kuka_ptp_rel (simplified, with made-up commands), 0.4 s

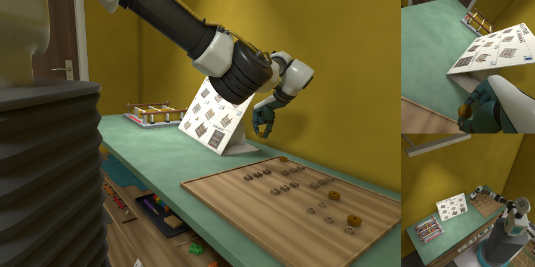R joints 23 50 68 76 -77 -57, 466 -521 899, 0 0 -100, 78 63 0, 12, tips 15 27 124, 15 64 125, 7 45 63, -10 42 56, -22 42 51. Torso joints 395. Base. Camera -410 -446 1126, 95 14 -27, 16 -99 5

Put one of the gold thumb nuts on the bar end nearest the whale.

PTP_REL {A1 6.80, A2 -7.04, A3 -2.35, A4 -4.61, A5 -10.18, A6 -10.85}
GRIP(0.0)
SET_ring({ring_x 0.4, ring_y 1.7, ring_z -0.7})
